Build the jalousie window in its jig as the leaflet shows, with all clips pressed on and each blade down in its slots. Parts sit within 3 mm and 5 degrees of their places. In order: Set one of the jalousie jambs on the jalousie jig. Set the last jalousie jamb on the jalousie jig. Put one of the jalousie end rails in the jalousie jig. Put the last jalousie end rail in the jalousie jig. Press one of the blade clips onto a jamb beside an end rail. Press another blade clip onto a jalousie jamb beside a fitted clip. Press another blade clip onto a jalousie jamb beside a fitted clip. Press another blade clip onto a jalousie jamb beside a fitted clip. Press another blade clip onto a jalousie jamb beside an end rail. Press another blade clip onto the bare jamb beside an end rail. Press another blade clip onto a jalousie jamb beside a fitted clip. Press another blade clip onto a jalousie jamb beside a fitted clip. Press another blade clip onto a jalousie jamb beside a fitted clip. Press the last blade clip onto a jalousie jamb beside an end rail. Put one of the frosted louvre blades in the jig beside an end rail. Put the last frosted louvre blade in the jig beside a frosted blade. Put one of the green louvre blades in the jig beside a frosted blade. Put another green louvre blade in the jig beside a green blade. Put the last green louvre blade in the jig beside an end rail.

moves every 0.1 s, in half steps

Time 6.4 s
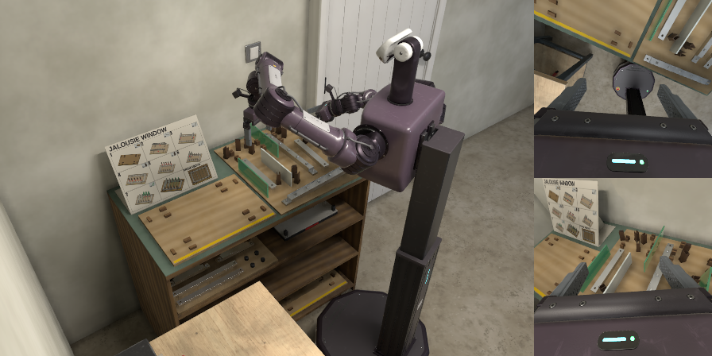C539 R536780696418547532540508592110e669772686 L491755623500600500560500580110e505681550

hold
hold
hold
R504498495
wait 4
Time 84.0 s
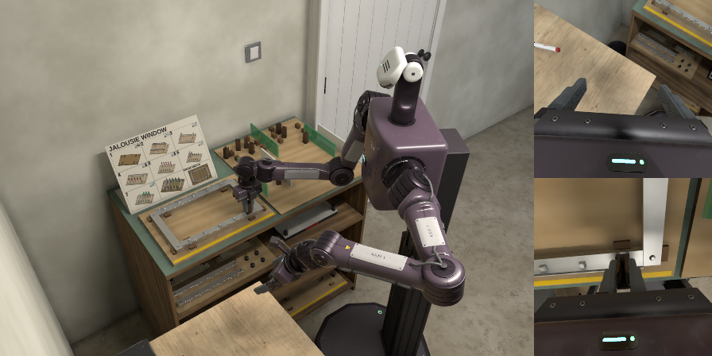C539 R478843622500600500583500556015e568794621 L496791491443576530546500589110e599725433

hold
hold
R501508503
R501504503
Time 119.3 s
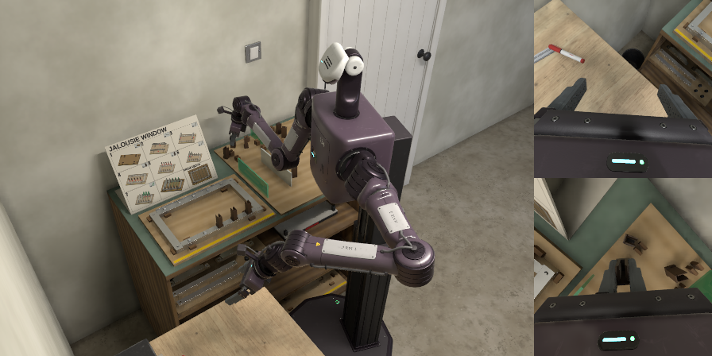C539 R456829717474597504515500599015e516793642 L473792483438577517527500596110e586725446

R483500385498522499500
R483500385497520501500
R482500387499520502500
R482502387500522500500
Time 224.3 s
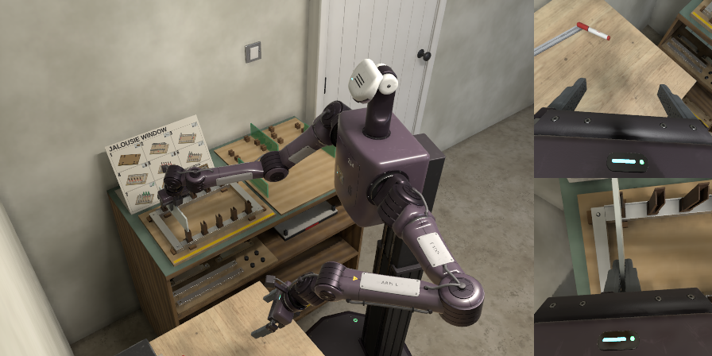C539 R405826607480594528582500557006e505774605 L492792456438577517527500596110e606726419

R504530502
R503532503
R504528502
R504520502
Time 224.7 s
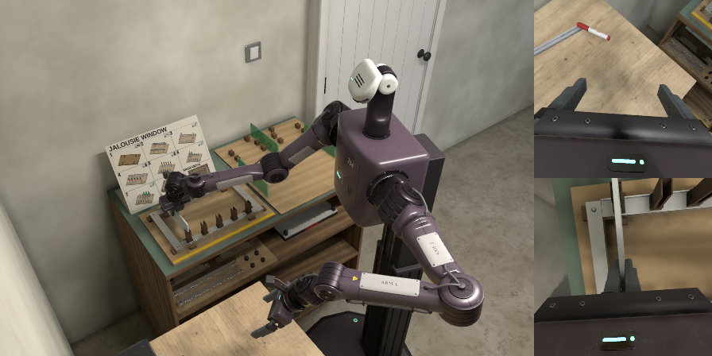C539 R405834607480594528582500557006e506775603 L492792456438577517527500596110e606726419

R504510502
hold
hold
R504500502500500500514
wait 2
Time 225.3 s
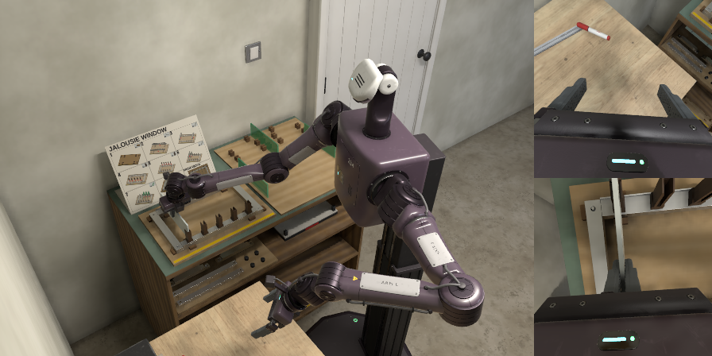C539 R405834607480594528582501557006e505775603 L492792456438577517527500596110e606726419

hold
hold
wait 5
R503500503
hold
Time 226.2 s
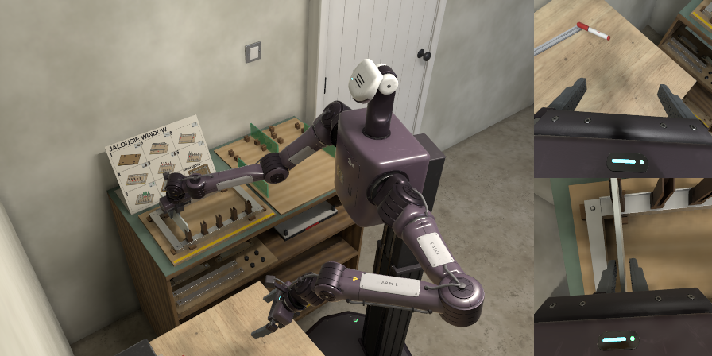C539 R405835607480594528582501557020e506775603 L492792456438577517527500596110e606726419

hold
hold
R501478503
R501454503
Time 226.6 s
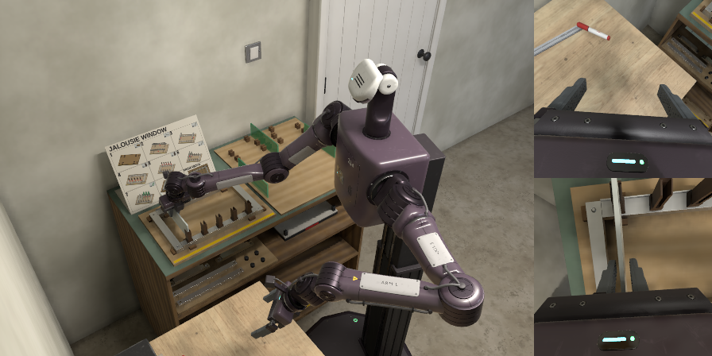C539 R405832607480594528582501557020e506775603 L492792456438577517527500596110e606726419

R504426502
R508408508
R520422539499502502500
R538450573498500505500
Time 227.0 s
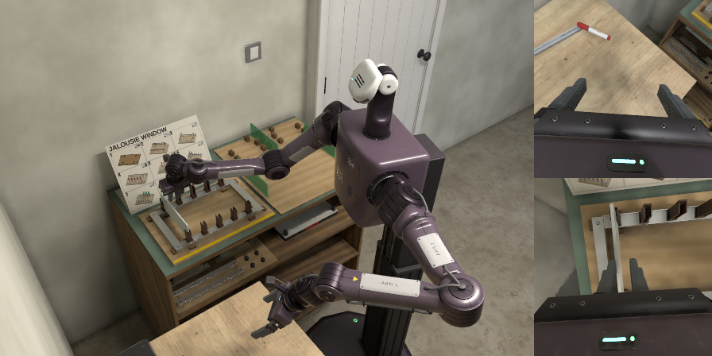C539 R408815613479594527582502557020e507775609 L492792456438577517527500596110e606726419

R550480596498500510500
R555498607500500511500
R562506608502500510500
R563506604502500510500
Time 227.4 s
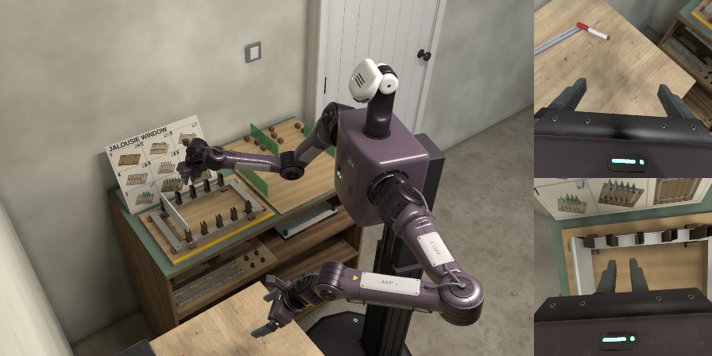C539 R421814635471592527582509557020e522785619 L492791456438577517527500596110e606726419

R565506601503500508500
R567506597505500509500
R571504597508500508500
R574504596508500506500
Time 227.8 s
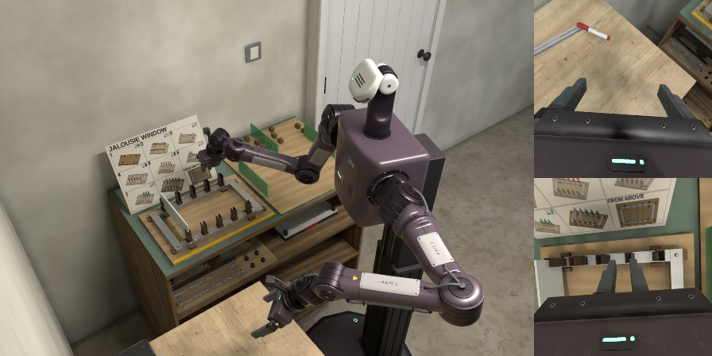C539 R434815654466589530581512558020e537792622 L492792456438577517527500596110e605726419

R577504593505502502500
R581506590503502497500
R583506589502500495500
R584508587503500493500
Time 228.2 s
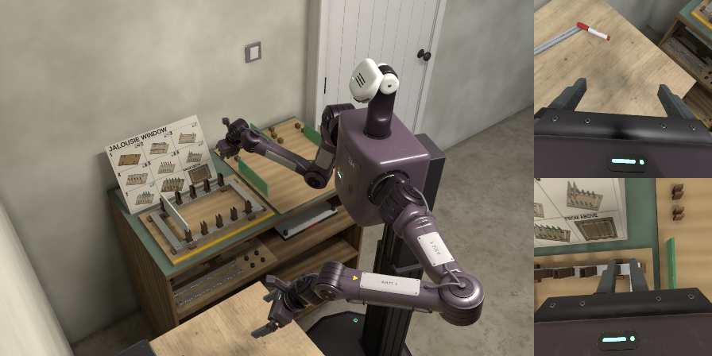C539 R454817677467588533581509558020e547795618 L492792456438577517527500596110e605725419

R587506584503502493500
R591506581501502492500
R594506579501502492500
R595506577501502492500
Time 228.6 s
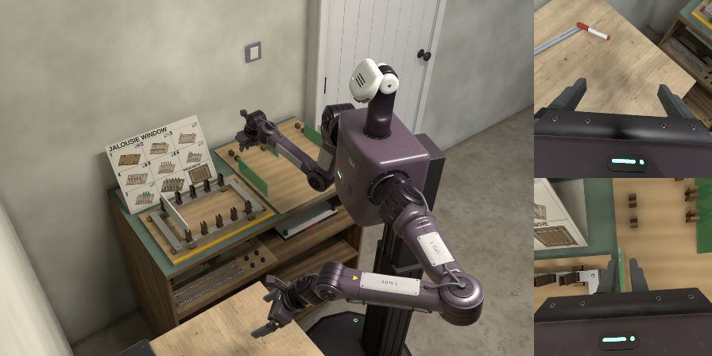C539 R474818695472590534582503557020e550796616 L492792456438577517527500596110e605725419

R596506575501500492500
R598506571500500491500
R600506570500502491500
R603506569500502491500
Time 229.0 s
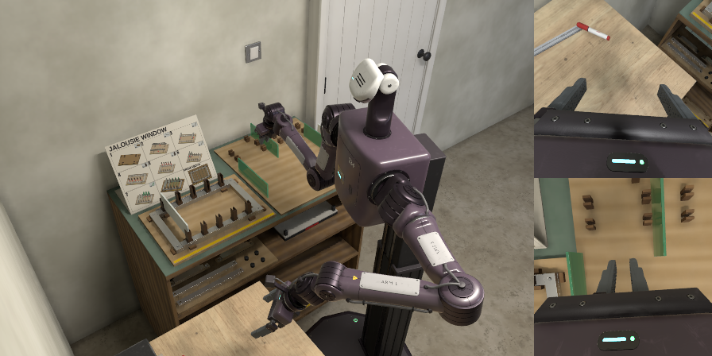C539 R493820709477591534582499557020e549796616 L492792456438577517527500596110e605725419

R605506564500502491500
R606504562499502488500
R608506558495502487500
R609506555490502487500
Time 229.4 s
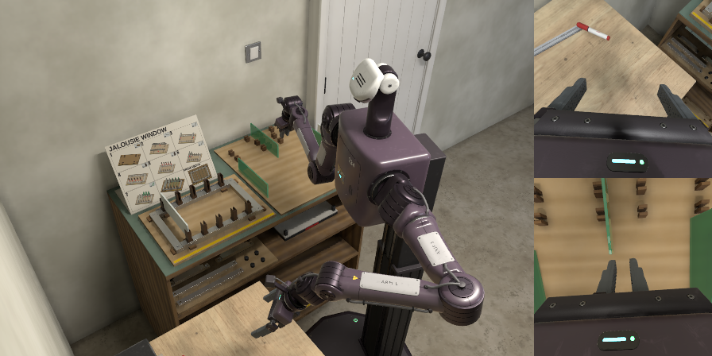C539 R517821723485594532582494557020e550795622 L492792456438577517527500596110e605725419

R611506551486502487500
R612506547483500488500
R614506544483500488500
R614506539482502490500
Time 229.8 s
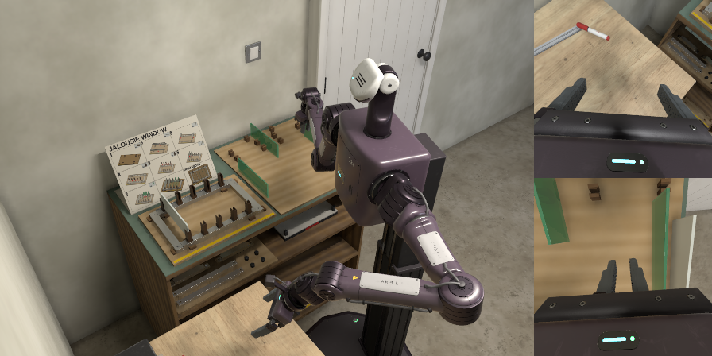C539 R545823734495598518582494557020e554790635 L492791456438577517527500596110e605725419

R615506537482502492500
R614508535484500493500
R608514528484500493500
R595520522485500495500
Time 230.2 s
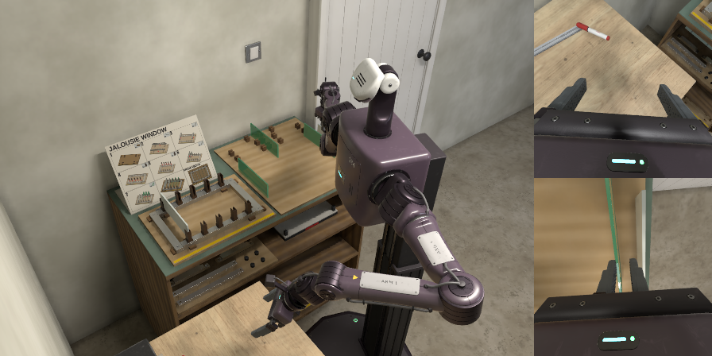C539 R566826741499600506582498558020e562782648 L492791456438577517527500596110e605725419

R570520515490500498500
R544516509495500498500
R523508503
hold
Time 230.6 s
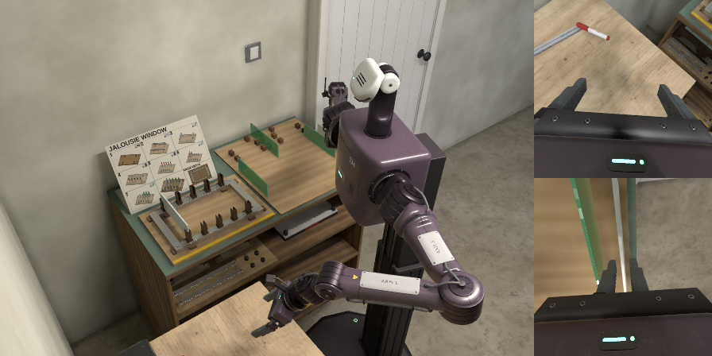C539 R577830743500600500581500558020e567777654 L492791456438577517527500596110e605725419

hold
hold
R503500499
hold
R503500497
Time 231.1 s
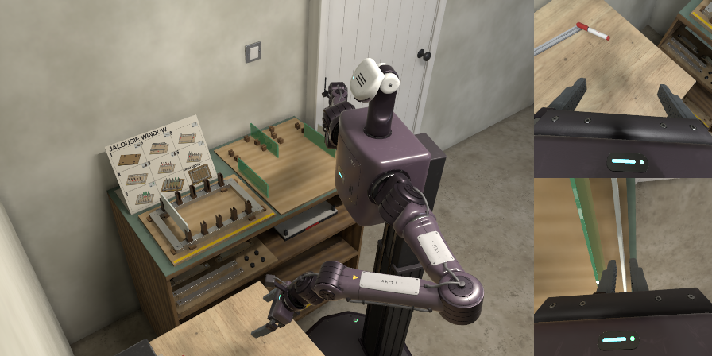C539 R577830743500600500582499558020e567777653 L492791456438577517527500596110e605725419

R503500497
hold
hold
R502528496
R501556494497500501500
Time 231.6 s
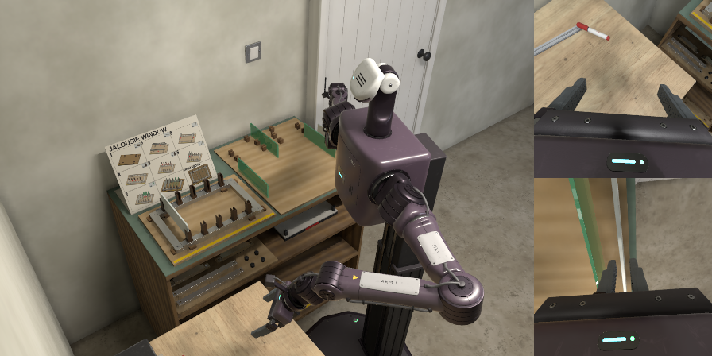C539 R577832743500600500582499558020e567778653 L492792456438577517527500596110e605725419

R502556496
R502540501
R503532499
R501526498
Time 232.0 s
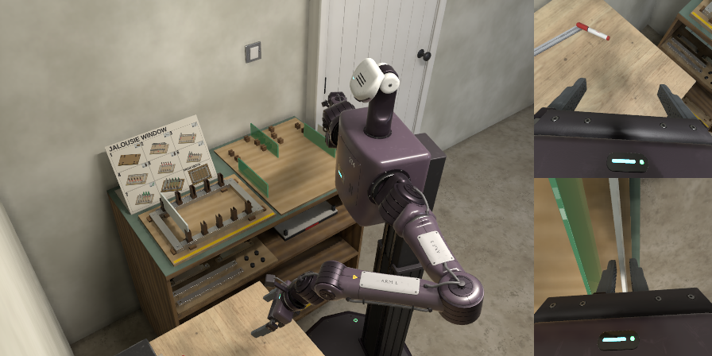C539 R577843742500600499582501558020e568777654 L492791456438577517527500596110e605725419

R501514498
hold
R503498499
R503498499502500501480
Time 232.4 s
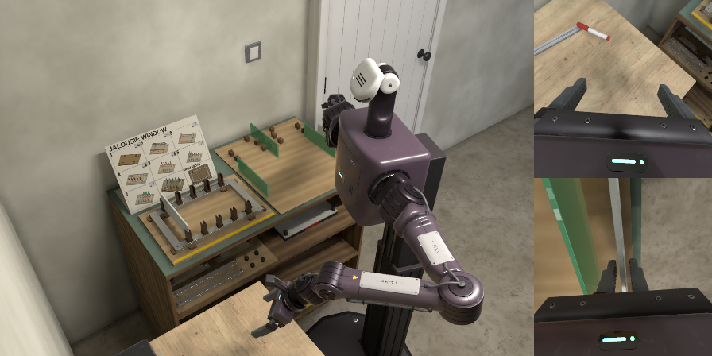C539 R577845742500600499582500558020e568777654 L492791456438577517527500596110e605725419

hold
hold
hold
hold
hold
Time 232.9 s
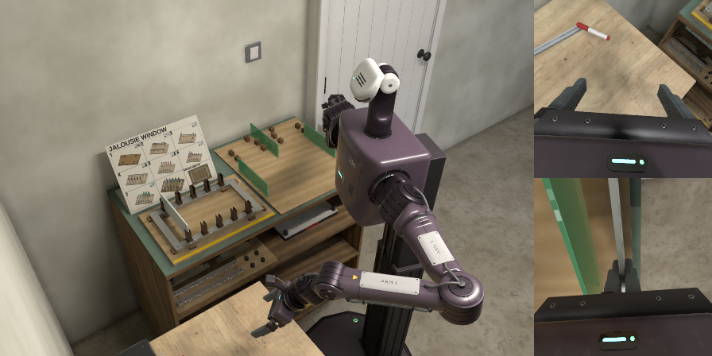C539 R577845742500600500582500558006e568777654 L492791456438577517527500596110e605725419

R501496498
R500486500
R502474501
R503458499
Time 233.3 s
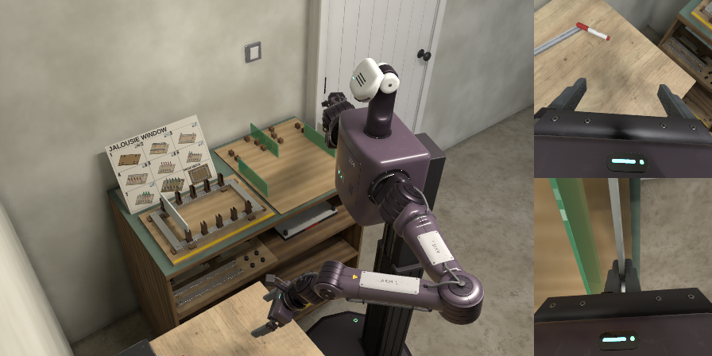C539 R577841743500600500582500558006e568777653 L492791457438577517527500596110e605725419

R503450497
R503456499
R503470499
R501484498
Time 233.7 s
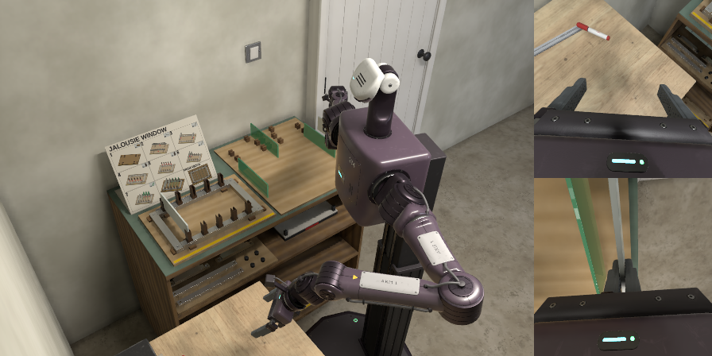C539 R577833742500600500582500558006e567778653 L492791456438577517527500596110e605725419

hold
hold
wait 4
R501494498
hold
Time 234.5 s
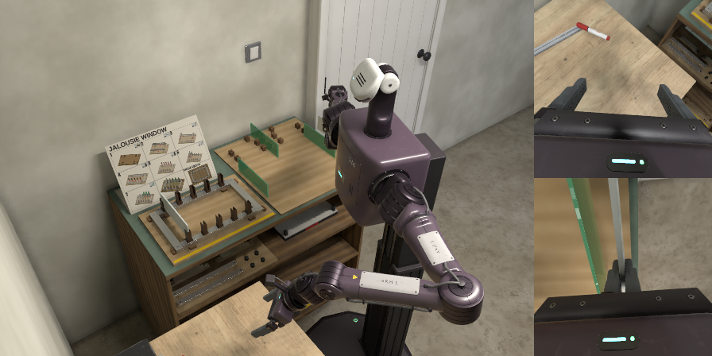C539 R577833742500600500582500558006e567778653 L492791456438577517527500596110e605725419

hold
hold
R492480494503500499500
R477460492504500500500
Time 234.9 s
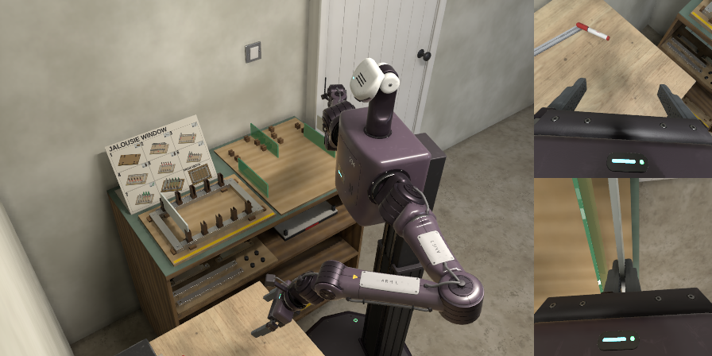C539 R575831742500600501582499558006e567779652 L492791457438577517527500596110e605725419

R455438487509500500500
R436426481514500502500
R412442472518500504500
R393466466522500505500
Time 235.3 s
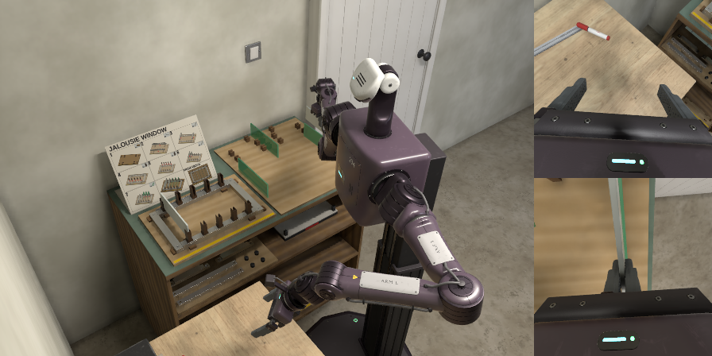C539 R561819738499599511582494557006e560785645 L492791456438577517527500596110e605725419

R384482460523500508500
R386486456522500510500
R388486453521500511500
R388484451521498516500
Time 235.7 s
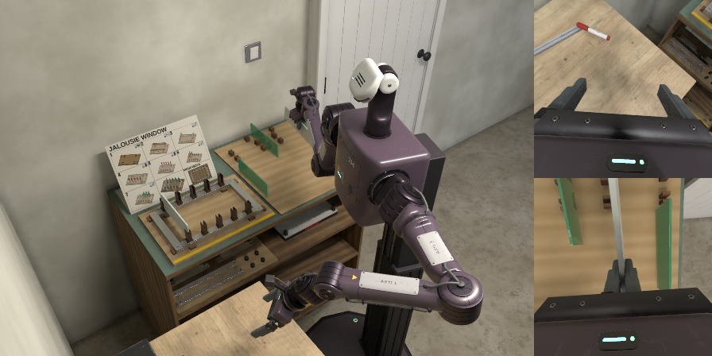C539 R535816729494596528582489556006e554793630 L492792456438577517527500596110e605725419

R390484447517498516500
R391486441511498516500
R393488435503498512500
R396488434497498512500
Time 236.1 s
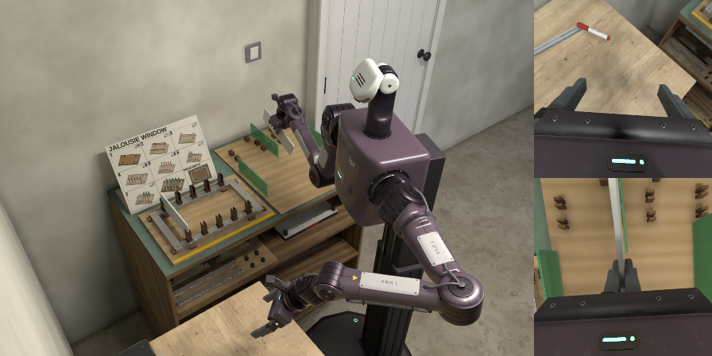C539 R507812714482592536583494556006e552796619 L492792456438577517527500596110e605725419

R399488432495498511500
R399488427493496510500
R402488424493496510500
R406488421493498510500
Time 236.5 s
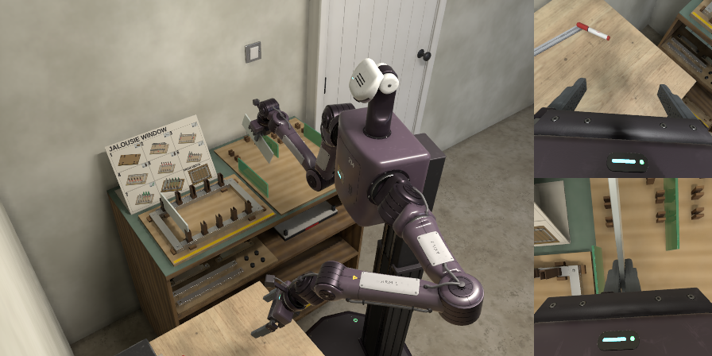C539 R487811700475591532582502557006e549796616 L492792456438577517527500596110e605725419

R407492418492498508500
R408496416492498508500
R411502415492496508500
R414506412492496508500
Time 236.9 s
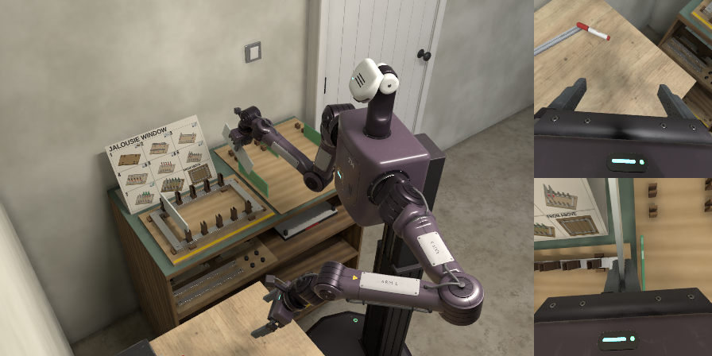C539 R463811679469592526580511558006e547796615 L492792456438577517527500596110e605725419

R418506409489498506500
R419508405486498502500
R423508403485498495500
R430508401484498486500
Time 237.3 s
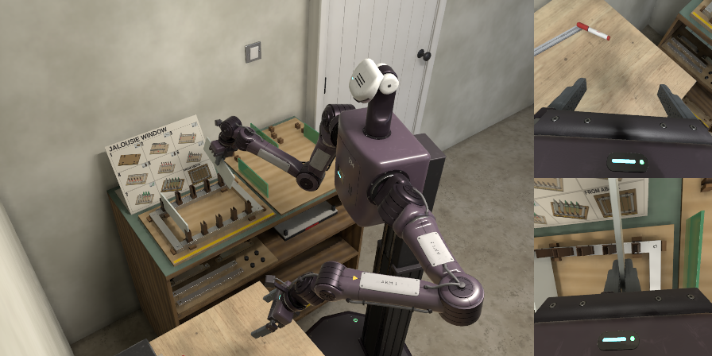C539 R445813658471594516580516558006e539794614 L492792456438577517527500596110e605726419

R433508399483498484500
R434508397484498482500
R439508395485500480500
R444506394487500479500
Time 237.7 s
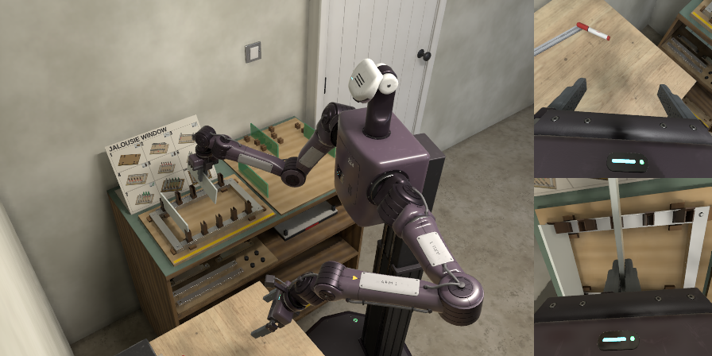C539 R431815637483598505582511557006e524788614 L492792456438577517527500596110e605726419

R448506399492500479500
R455504408493500482500
R469502432495500487500
R483500455497498492500
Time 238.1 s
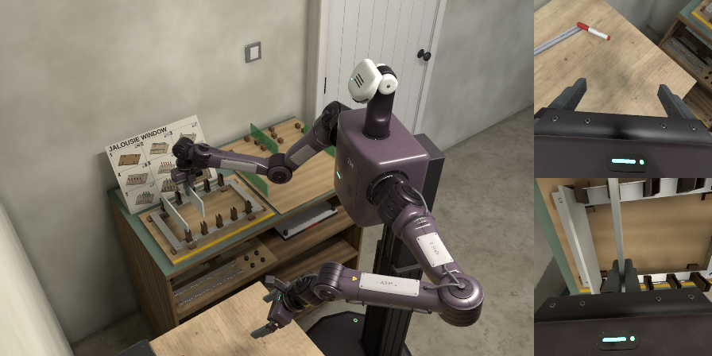C539 R420817617499600500583501556006e511779608 L492792456438577517527500596110e606726419

R494498478
R502496495500500500500
hold
R503498503
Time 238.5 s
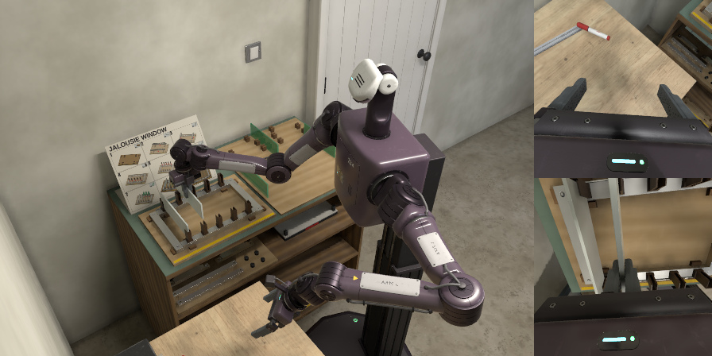C539 R420817615499600500583501556006e509778607 L492792456438577517527500596110e606726419

hold
hold
R501498503
hold
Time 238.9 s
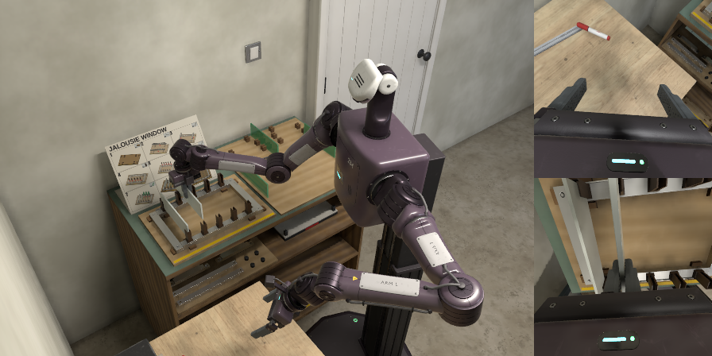C539 R420818615499600500583500556006e509778607 L492792456438577517527500596110e606726419

hold
hold
R504512502
R505528502498498499500
R505528502
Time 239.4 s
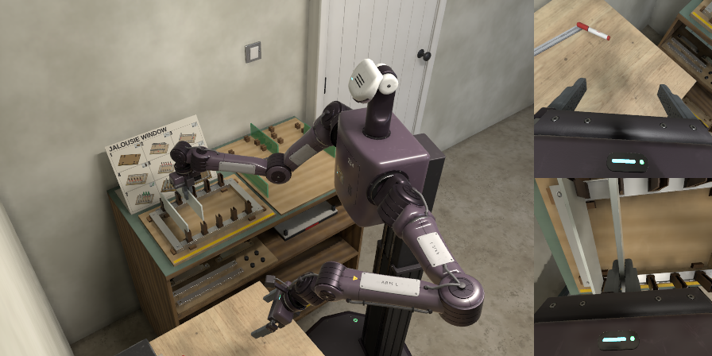C539 R420821615500600499582500557006e510778607 L492792456438577517527500596110e606726419

R502518501500500500500
R502514501
R503512499
R504518500
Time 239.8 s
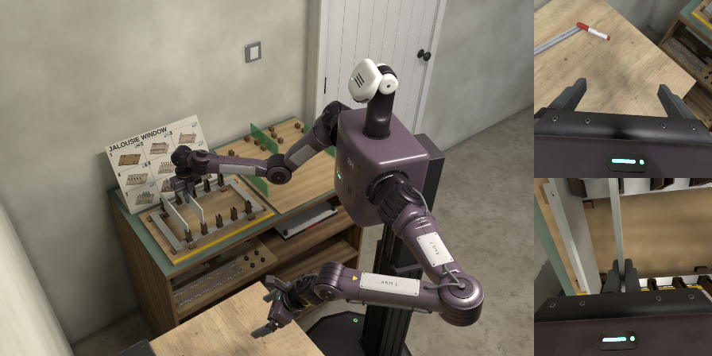C539 R420825615500600500582500557006e510779606 L492792456438577517527500596110e606726419

R504526502
R504532502
R502532501
R502528501
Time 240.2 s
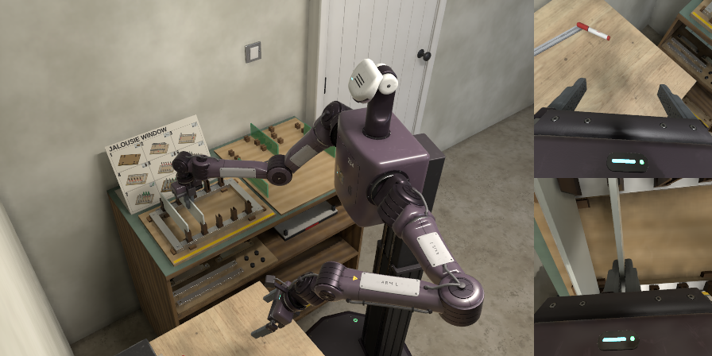C539 R420833615500600499582500557006e510779605 L492792456438577517527500596110e606726419

R502520501
R504508502
hold
hold
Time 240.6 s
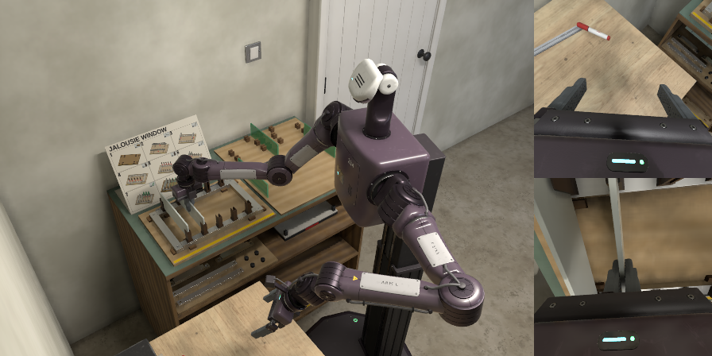C539 R420835615500600500582500557006e510779605 L492792456438577517527500596110e606726419

hold
R502500501500500500514
hold
hold
hold
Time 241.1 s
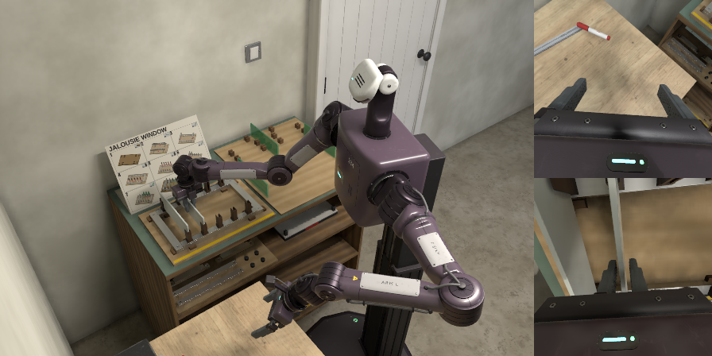C539 R420836615500600500582500557020e510779605 L492792456438577517527500596110e606726419

hold
hold
hold
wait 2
R504480502
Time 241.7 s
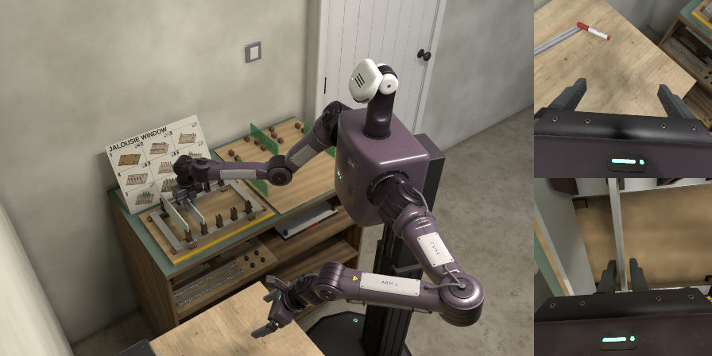C539 R420835615500600500582500557020e510779605 L492792456438577517527500596110e606726419

R504456502
R501428503
R502410510
R503422543502500501500
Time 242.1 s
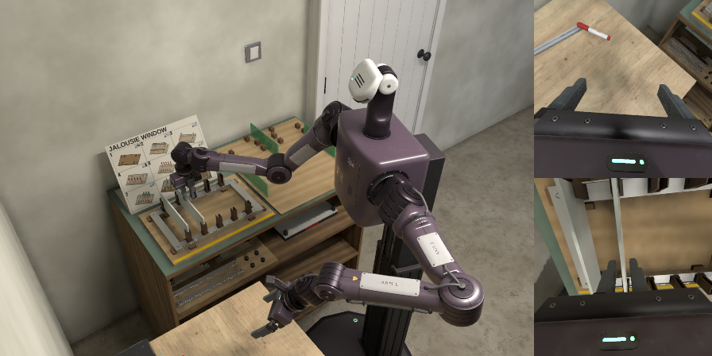C539 R420819617499600500582501557020e510779607 L492792456438577517527500596110e606726419

R502450580504500502500
R505480607505500502500
R511500619505500504500
R517510621507500505500
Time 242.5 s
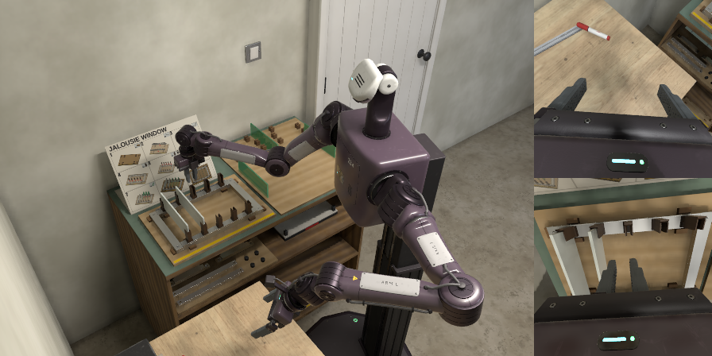C539 R422816641497600504582501557020e510777616 L492792456438577517527500596110e606726419

R522508619507500505500
R527508617507500505500
R533508615507500505500
R538508613507500503500
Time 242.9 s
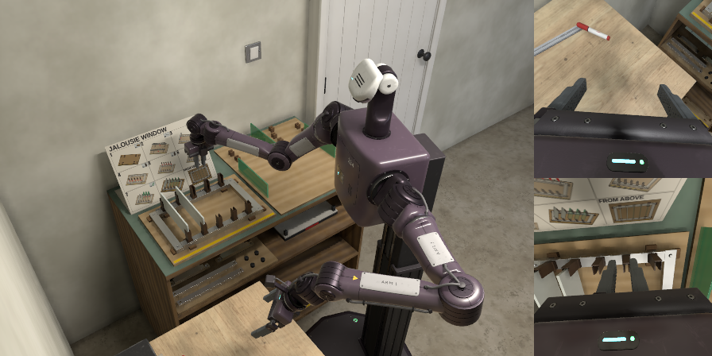C539 R428818666493599509582501557020e513777624 L492792456438577517527500596110e606726419

R540506612509500504500
R548506610508500506500
R553506608507500505500
R556506606507502505500
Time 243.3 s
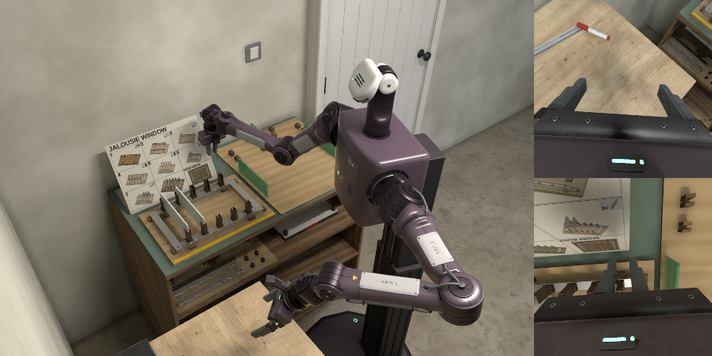C539 R438820691490599514582501557020e518777632 L492792456438577517527500596110e606726419

R560508603507500503500
R566508599507500503500
R569506596507500505500
R575506594507500505500
